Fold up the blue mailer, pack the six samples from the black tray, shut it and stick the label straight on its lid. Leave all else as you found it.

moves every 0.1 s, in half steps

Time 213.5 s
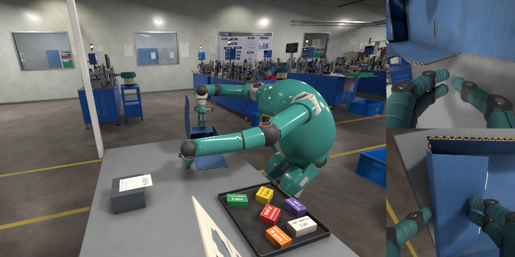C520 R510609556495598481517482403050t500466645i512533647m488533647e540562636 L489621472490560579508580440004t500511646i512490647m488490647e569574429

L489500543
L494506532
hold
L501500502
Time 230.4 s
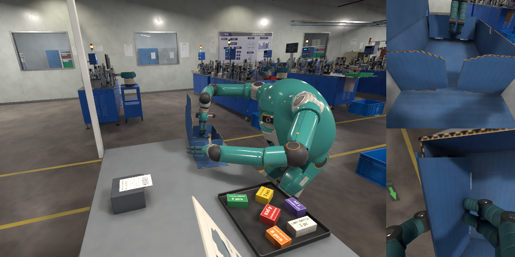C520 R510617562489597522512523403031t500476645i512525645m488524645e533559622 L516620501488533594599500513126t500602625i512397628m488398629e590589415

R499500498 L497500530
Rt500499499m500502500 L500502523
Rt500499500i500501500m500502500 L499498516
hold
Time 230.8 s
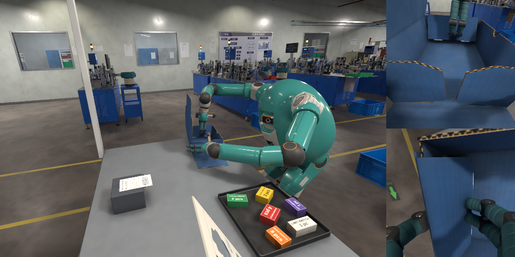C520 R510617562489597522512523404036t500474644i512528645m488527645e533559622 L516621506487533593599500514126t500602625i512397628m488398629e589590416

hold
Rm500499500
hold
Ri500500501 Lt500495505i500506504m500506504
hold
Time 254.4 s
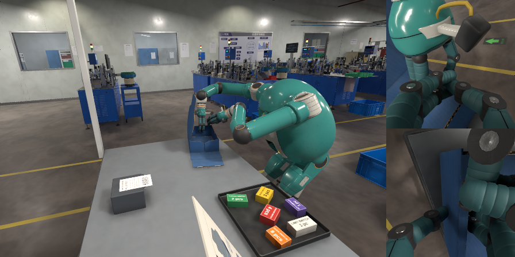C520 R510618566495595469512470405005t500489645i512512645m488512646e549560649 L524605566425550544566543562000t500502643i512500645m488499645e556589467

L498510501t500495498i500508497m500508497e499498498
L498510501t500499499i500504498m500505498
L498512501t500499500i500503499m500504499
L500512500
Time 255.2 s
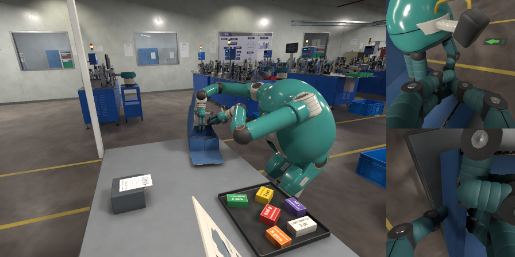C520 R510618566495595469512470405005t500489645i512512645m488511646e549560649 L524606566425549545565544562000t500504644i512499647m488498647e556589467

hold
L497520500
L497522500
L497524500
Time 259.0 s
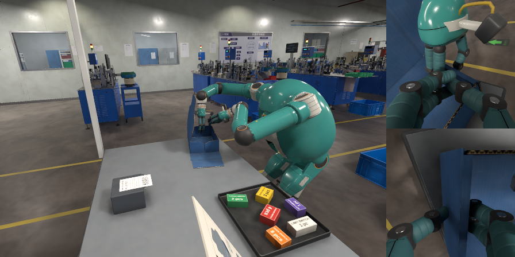C520 R510618565495595469512470405004t500490644i512512645m488511645e549560649 L525602557424549542563540567000t500502643i512499645m488499645e557588460

L497482465507488500500t500485491i500513493m500513493
Rt500518491m500479489 L490476473507486500500
L482472476510484500500t500484490i500514492m500514492
R500508497 L475468476510484500500t500483490i500515492m500515492
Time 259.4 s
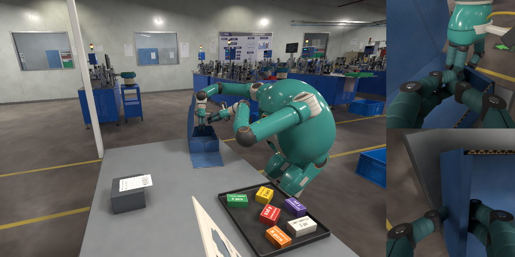C520 R510618565495595469512470405004t500490644i512512645m488511645e549561649 L523597551420547537556535575000t500502643i512499645m488499645e558588457

L469464475508484501500t500483489i500515491m500516491
L466462478508484501500m500515491e495480496
L463464477510484500500t500484490i500514492m500514492e495480496
R502508496 L460468477510484500500t500483489i500515491m500515491e496486495
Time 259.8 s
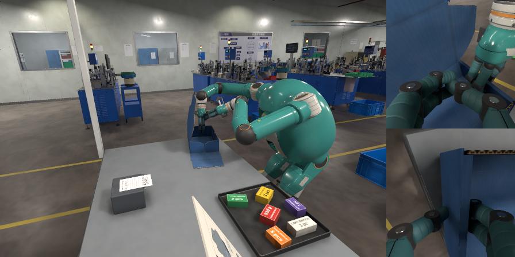C520 R510618565495595469512470405004t500490644i512512645m488511645e549560649 L517589546416544531547531583000t500501642i512500645m488500645e557585456

L460476477508486501500
L459482475508486501500
L460490473507488500500i500515492
R500510497 L460492470504490499500
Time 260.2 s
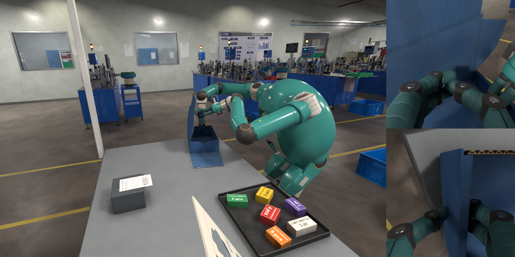C520 R510618565495595469512470405004t500490644i512512645m488511645e549561649 L509585541413542525538525589000t500501642i512500645m488500645e557584455

L458496474502492499500e502492486
Rt500518492i500481490 L454496482e500488490
L452494489e498490494
L451492494e497490500
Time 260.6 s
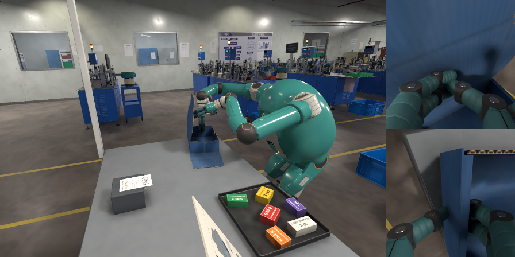C520 R510618565495595469512470405004t500490644i512511645m488511645e549561649 L498583535412543522534524591000t500501642i512500645m488500645e557582453

L449492498e495488504
L450490500501500502500e495488506
R500510497 L451492501e494490509
L451492501e494488512
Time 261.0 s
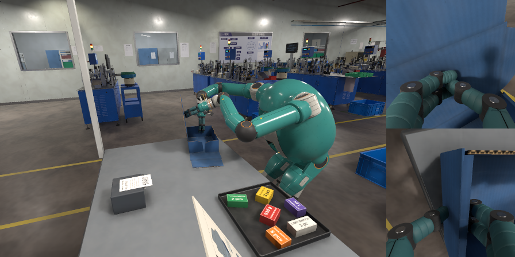C520 R510618565495595469512470405004t500490644i512512645m488511645e549561649 L489581535412542522534524591000t500501642i512500645m488500645e556580454

L454492502
L464494502
L477498502
hold
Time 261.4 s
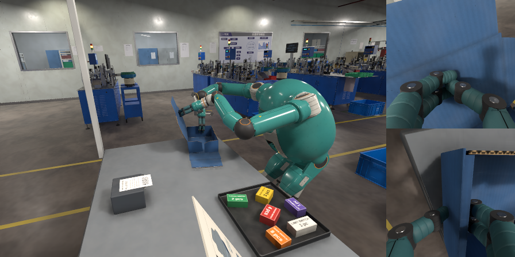C520 R510618565495595469512470405004t500490644i512512645m488511645e549561649 L480580536412542522534524591000t500501642i512500645m488500644e555578456

L496500501
hold
hold
L516502501500502500500
L536504501502506499500
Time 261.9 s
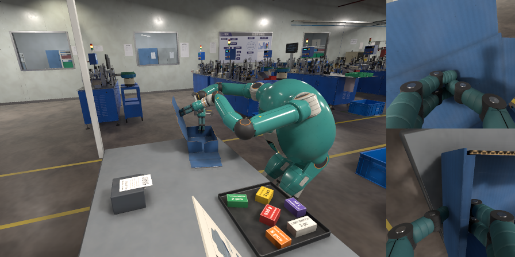C520 R510618565495595469512470405004t500491644i512512645m488511645e549561649 L482580536412542523535523591000t500501642i512500645m488500645e555579456

L558506497502512499500e512508466
L573506491502514499500e518508454
L571506482502518499500e527510445
L560504473503520498500e535510437
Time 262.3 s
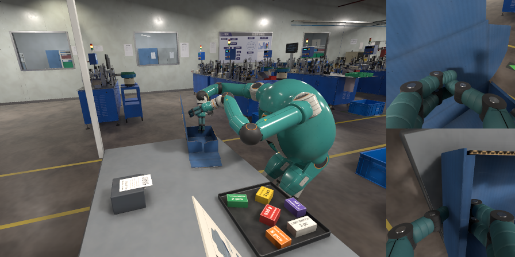C520 R510618565495595469512470405004t500491644i512512645m488511645e549561649 L497581533416542534545522586000t500501642i512500645m488500645e559581447

L549504459504522499500e546506421
L542504446506526498500
L540504433506528498500
L539502426507528500500
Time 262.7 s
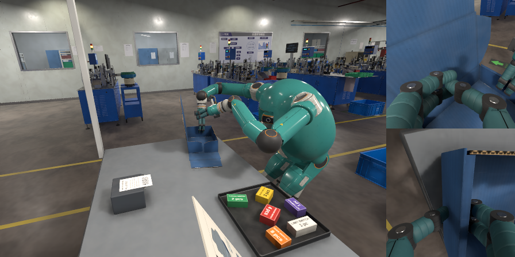C520 R510618565495595469512470405004t500491644i512512645m488511645e549561649 L507581521424541550561518577000t500501642i512500645m488500645e572581428

L539502421507528500500
L535502419508528497500e604446408
L528504424506526498500e598434424
L522504429506524498500
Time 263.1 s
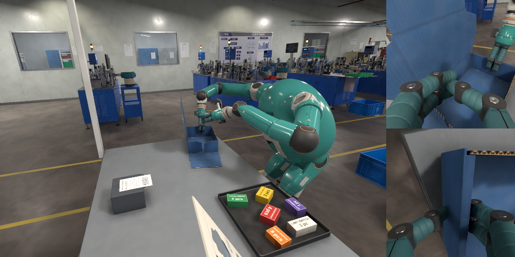C520 R510618565495595469512470405004t500490644i512512645m488511645e549561649 L515582505436539566575514564000t500501642i512500645m488500645e593572408

L514506432506522498500e571452462
R500510500499500498500e501502502 L509504436506518498500e558488477
R501510502496500498500e504498505 L508508437506518498500e546528485
R500510503494498499500 L507512430506520498500e541554492
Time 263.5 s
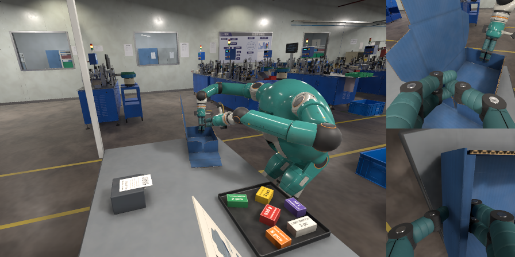C520 R510618565495594467511468406004t500491644i512512645m488511645e549560649 L517583491446537576583510554000t500501642i512500645m488500645e607568402

R501510504493498498500 L510522423505524496500
R500510503492500499500t500517492i500479489m500478488 L506520418506524498500
R500510503492500499500 L505526419506524498500
R501510504492500499500 L504530422505524496500
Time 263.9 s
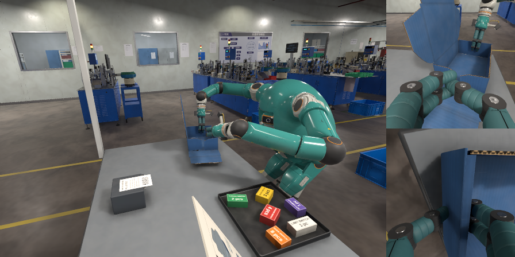C520 R510618566496592462511463408004t500490644i512512645m488511645e551560651 L519588473460534585591507540000t500501642i512500645m488500645e613580402

R499510506490500497500 L503532423505524496500
R499510506490500497500 L500536430505524496500
R500510503492500499500 L499538438505524496500
R500510503492500499500 L498548447505522496500
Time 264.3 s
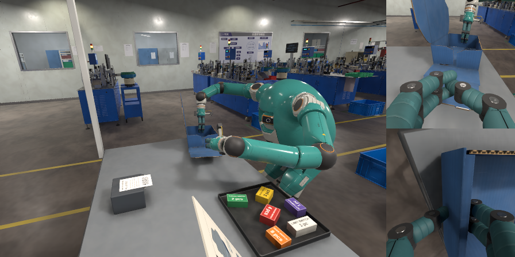C520 R510618566496590456511457410004t500490644i512512645m488511645e553560654 L520595458476531592597504524000t500501642i512500645m488500645e609587405

R500510503492500499500 L496558448505518496500
R500510503493500498500 L495568456504518495500
L495574466504516495500
R501510502497498500500 L495578486503512498500e465520526
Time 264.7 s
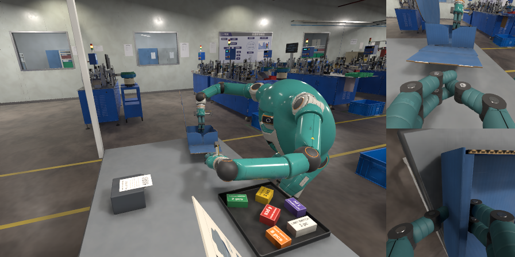C520 R510619567497588453511453412004t500490644i512512645m488511645e555561655 L519610449488527595599500512000t500501642i512500645m488500645e600593411

L495574504
R500508500499500498500 L495558514499502498500
L495542516
L496522511
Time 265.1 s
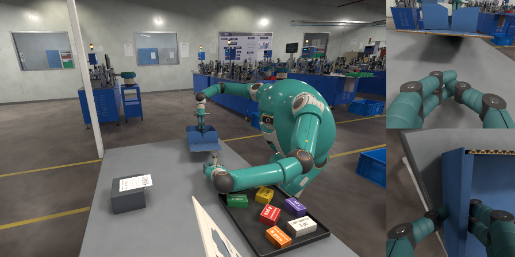C520 R510619567497588452511453412004t500490644i512512645m488511645e555561655 L519621452490527596599500510000t500501642i512500645m488500645e596597415

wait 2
Lt500486492i500512493m500512493
Lt500494498i500503499m500503499
Lt500520509i500481507m500481507
Lt500555509i500453508m500453508
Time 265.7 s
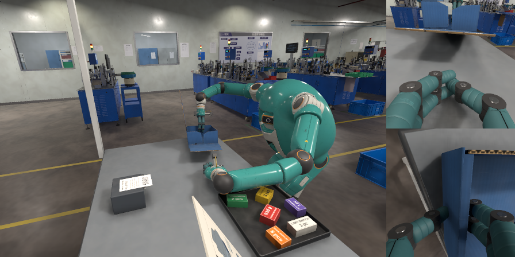C520 R510619567497588452511453413004t500490644i512512645m488511645e555561655 L519621452490528596599500511000t500502643i512499646m488498646e596597415

Lt500568503i500438503m500438503
Lt500555495
Lt500527494i500471496m500472496
Lt500512495i500481494m500481494
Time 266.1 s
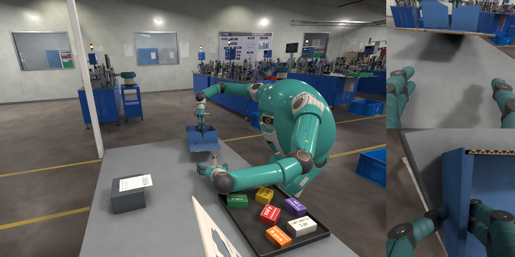C520 R510619567497588452511453413004t500490644i512512645m488511645e555561655 L519621452490528596599500511115t500570648i512438651m488438651e596597415

Lt500506498m500488496
Lt500499499i500497497m500497497
L499502506500502500500t500489500i500509499m500509499
L500502513i500511500
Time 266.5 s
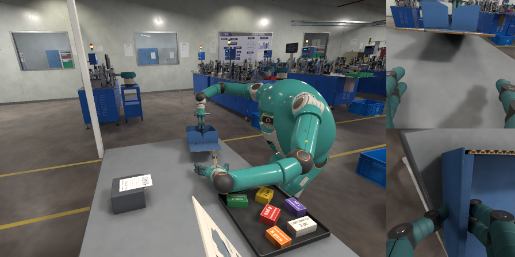C520 R510619567497588452511453412004t500490644i512512645m488511645e555561655 L519621453490528596599500510121t500570646i512432647m488432647e596597415

L500500520500504500500t500488499i500510499m500510499
L500500527500506500500t500492499i500510499m500510499
L500500530501506502500t500494500i500511500m500511500
L500502530t500495500i500512500m500512500
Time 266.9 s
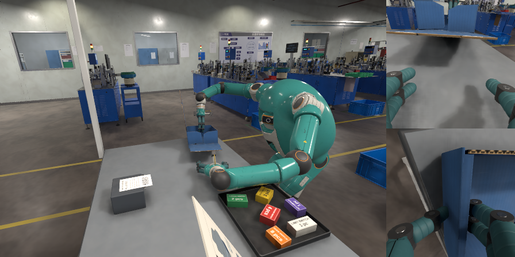C520 R510619567497588452511453413004t500490644i512512645m488511645e555561655 L519621458494527596600500507095t500558646i512446647m488446646e595598416

L500502530500502500500t500494500i500512500m500513500
L500500530t500493500i500512500m500512500
L500498530t500492500i500512500m500512500
L500498530t500492500i500512500m500512500
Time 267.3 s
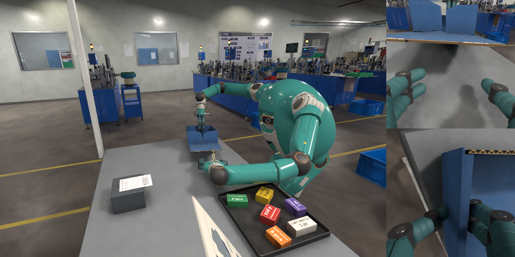C520 R510619567497588452511453413004t500490644i512512645m488511645e555561655 L519621464495527596600500506074t500551646i512459647m488460647e596600417

L500498523t500491500i500512500m500512500
Rt500516493 L499500516t500491500i500512500m500512500
Lt500491500i500512500m500512500
Lt500489500i500512500m500512500
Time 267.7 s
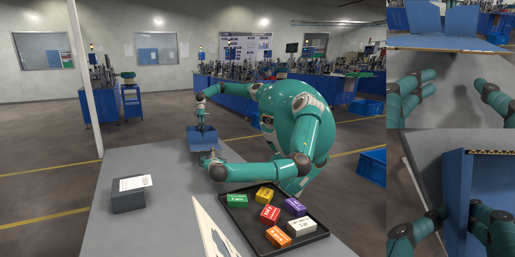C520 R510619567497588452511453413004t500490644i512512645m488511645e555561655 L519621468494527596600500506049t500540646i512473647m488474647e597601417

Lt500488500i500512500m500512500
Lt500488500i500505500m500505500
Lt500487500i500506500m500505500
Lt500487500m500503500
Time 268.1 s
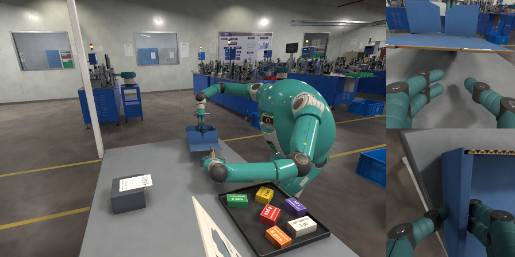C520 R510619567497588452511453413004t500490644i512512645m488511645e555561655 L519621468494527596600500506026t500526646i512483647m488483647e597601417

R500508497504500499500 Lt500497499i500503499m500503499
R502508496507500500500 Lt500490496i500510497m500510497
R501506494507500500500 Lt500496499i500502499m500502499
R501506494504498499500 Lt500488497i500507498m500506498
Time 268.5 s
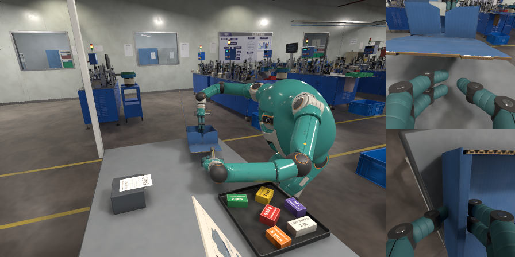C520 R510618567497590456511456411004t500490644i512511645m488510645e554560654 L519621468494527596600500506008t500516644i512490645m488490645e597601417

R500506497503498500500 Lt500501502i500496502m500496502
Lt500499500i500501500m500501500
Lt500504502i500495502m500496502
hold
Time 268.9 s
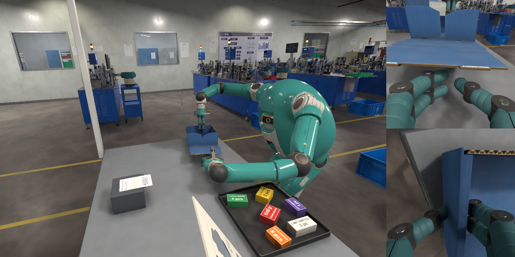C520 R510618567496590457511458410004t500490644i512512645m488510645e553560654 L519621468494527596600500506008t500514644i512489646m488489646e597601417

R500500500500500500500 Li500497501m500497501
hold
hold
hold
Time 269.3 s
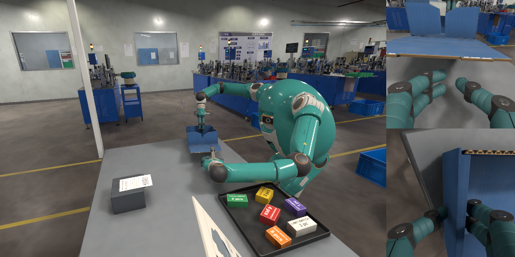C520 R510618567496590458511458410004t500489645i512511645m488510645e553560654 L519621468494527596600500506012t500515645i512487647m488486647e597601417

Rt500515493i500484492m500483491
Rt500506498i500494498m500493497
Rt500499500i500501500m500501500
Rt500498500i500502500m500502500
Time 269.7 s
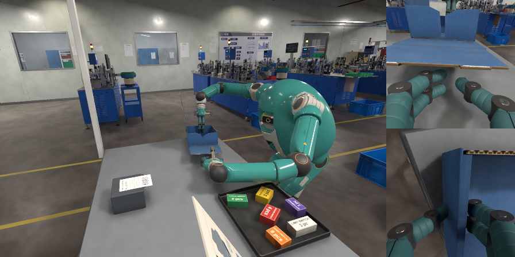C520 R510618567496590457511458410006t500489645i512513645m488512646e553560653 L519621468494527596600500506012t500515645i512486647m488486647e597601417

Rt500496500i500502500m500502500
Rt500495500i500503499m500503499
Rt500486500i500512500m500511500
Ri500512501m500511501
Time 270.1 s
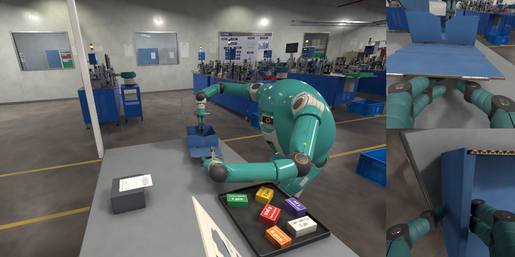C520 R510618567496590457511458410017t500483645i512517645m488516645e553560654 L519621468495527596600500506012t500515645i512486647m488486647e597601417

Rt500491500i500508501
Rt500497501i500502501
hold
hold
R500494503
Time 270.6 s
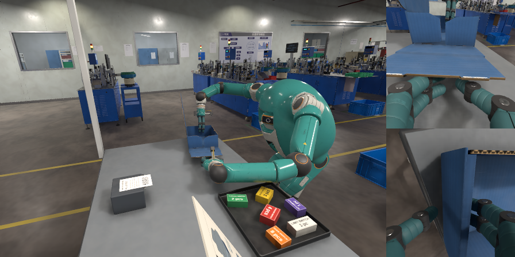C520 R510618567496590457511458410034t500474646i512525646m488525646e553560654 L519621468495527596600500506012t500515645i512486647m488486647e597601417

R501484504499500498500 Li500499499
R501466504
R499450506
R498440501 Li500499500
